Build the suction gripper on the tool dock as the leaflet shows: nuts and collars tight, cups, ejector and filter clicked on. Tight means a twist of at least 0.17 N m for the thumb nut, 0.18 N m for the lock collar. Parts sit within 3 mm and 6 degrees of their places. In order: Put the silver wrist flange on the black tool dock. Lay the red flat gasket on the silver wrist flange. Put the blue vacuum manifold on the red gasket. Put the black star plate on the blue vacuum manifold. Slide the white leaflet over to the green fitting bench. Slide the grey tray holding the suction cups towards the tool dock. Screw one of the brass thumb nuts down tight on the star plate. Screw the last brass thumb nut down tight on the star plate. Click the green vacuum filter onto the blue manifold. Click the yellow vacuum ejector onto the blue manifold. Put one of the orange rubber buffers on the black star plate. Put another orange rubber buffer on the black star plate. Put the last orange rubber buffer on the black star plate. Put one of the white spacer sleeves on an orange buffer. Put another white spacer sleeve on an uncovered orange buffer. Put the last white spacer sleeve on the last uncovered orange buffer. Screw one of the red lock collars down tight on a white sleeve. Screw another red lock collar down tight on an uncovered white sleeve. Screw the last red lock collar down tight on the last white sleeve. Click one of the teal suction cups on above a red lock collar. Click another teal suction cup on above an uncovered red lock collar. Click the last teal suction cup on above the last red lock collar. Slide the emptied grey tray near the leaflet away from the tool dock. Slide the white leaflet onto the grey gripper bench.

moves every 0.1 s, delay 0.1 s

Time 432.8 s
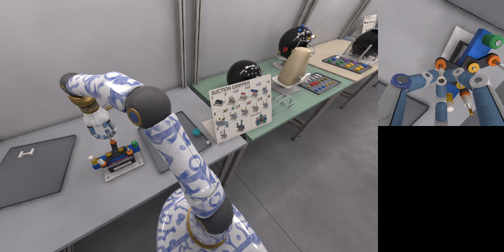C547 R407629355499600500543500410010t500488645i511507645m488507645e477555314 E470547

R500508500
R500506500
R500504500
R500502500
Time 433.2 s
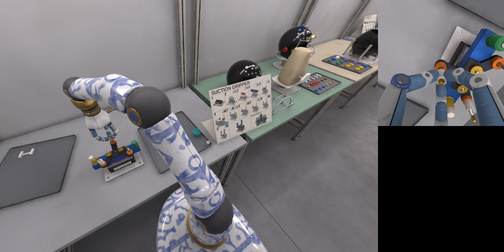C547 R407632355499600500543500410010t500488645i511507645m488507645e477556314 E470547

hold
hold
R500501500t500503499i493498497m506497497
Rt500501500i498499499m502499499
Rt500499500i501500500m499500500
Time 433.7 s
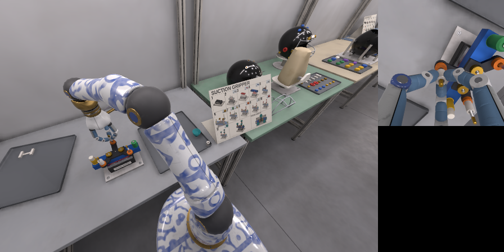C547 R407633355499600500543500410010t500488645i511507645m488507645e477556314 E470547

Ri501501500m499501500
Rt500498500i502501500m499501500
Rt500495500i504502500m496502500
Rt500493501i505503501m495503501
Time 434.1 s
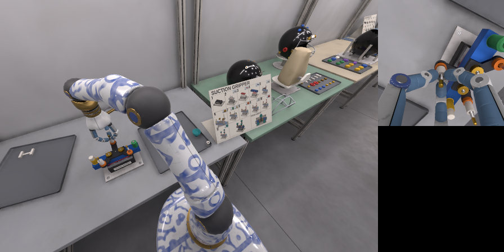C547 R407633355499600500543500410014t500486645i513508645m487508645e477556314 E470547

Rt500494501i505503501
R500498500m497502501
R501489500t500498501i502501501
R503479501500501500500
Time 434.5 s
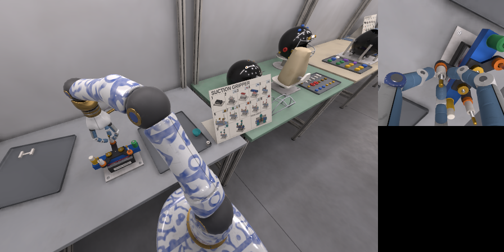C547 R407633355499600500543500410025t500479646i518510646m483510646e477556314 E470547

R514475501500506500500m499500500
R524477502500512500500
R531485503499516500500
R533496504499518500500
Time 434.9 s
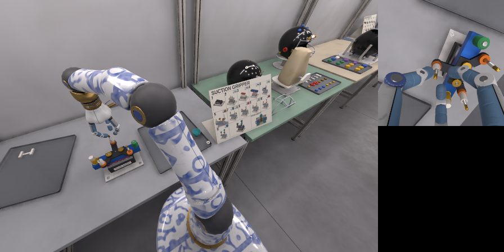C547 R414622356498600500532501405027t500478647i519511646m481511646e484550310 E470547

R532501504500519500500
R533501505500518499500
R533500505500518499500
R533500505500518499500
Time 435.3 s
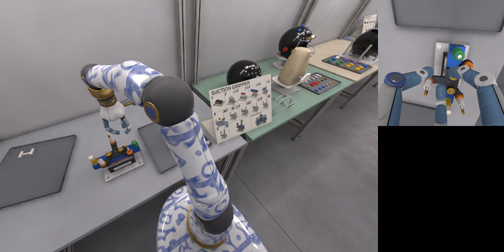C547 R427622357498600500508501400027t500478647i519511647m481511646e491546307 E470547

R532501504499518499500
R531502505499519500500
R531502505500519500500
R531502504500518499500
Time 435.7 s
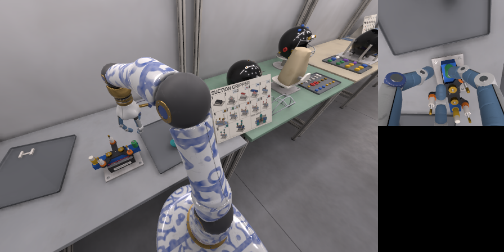C547 R443623360498600501476500403027t500478647i519511647m481511646e499541301 E470547

R532502504500518499500
R531502505500518499500
R531502505500518500500
R531503504500518500500
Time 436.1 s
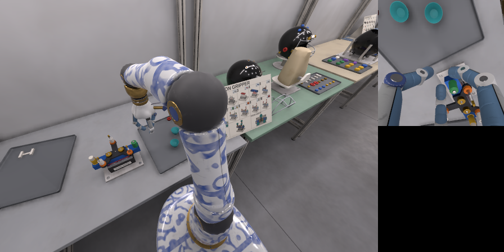C547 R455624361499600501453500412027t500478647i519511647m481511646e503540298 E470547

R531502503499518499500
R530501503499518499500
R530501504500518499500
R530501505500518500500
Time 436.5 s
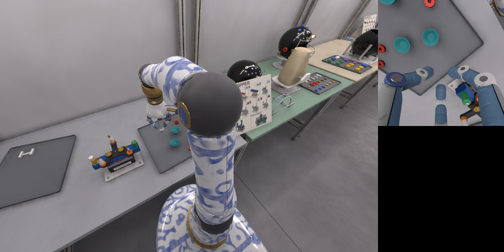C547 R469625363499600501431500428027t500478647i519511647m481511646e507538295 E470547

R529502505500519500500
R527503505500518499500
R527504504500518499500
R526504504500518499500
